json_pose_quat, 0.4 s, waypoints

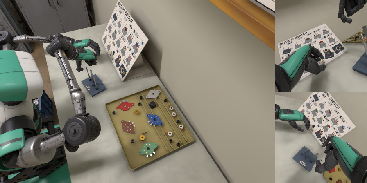R 491 66 166, 0 0 -100, 94 35 0, 37, tips 15 11 112, 15 82 113, 6 44 74, -10 40 66, -22 39 59. L 569 224 78, 50 -43 -75, -75 22 -63, 20, tips 15 -30 124, 21 -64 125, 4 -65 125, -12 -65 122, -27 -67 109. Base. Camera 432 -577 806, 27 51 -82, 89 -45 2
{"right": {"position": [0.491, 0.066, 0.166], "rotation": [0.002, 0.571, 0.821, -0.001], "gripper": 0.037, "thumb": [0.015, 0.011, 0.112], "index": [0.015, 0.082, 0.113], "middle": [0.006, 0.044, 0.074], "ring": [-0.010, 0.040, 0.066], "little": [-0.022, 0.039, 0.059]}, "left": {"position": [0.569, 0.224, 0.078], "rotation": [0.094, -0.524, 0.775, -0.342], "gripper": 0.020, "thumb": [0.015, -0.030, 0.124], "index": [0.021, -0.064, 0.125], "middle": [0.004, -0.065, 0.125], "ring": [-0.012, -0.065, 0.122], "little": [-0.027, -0.067, 0.109]}, "base": [0.000, 0.000, 0.000]}

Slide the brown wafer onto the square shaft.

{"right": {"position": [0.530, -0.034, 0.155], "rotation": [0.001, 0.747, 0.665, -0.002], "index": [0.016, 0.083, 0.114], "little": [-0.021, 0.039, 0.059]}, "left": {"thumb": [0.015, -0.029, 0.124], "middle": [0.004, -0.064, 0.125]}}
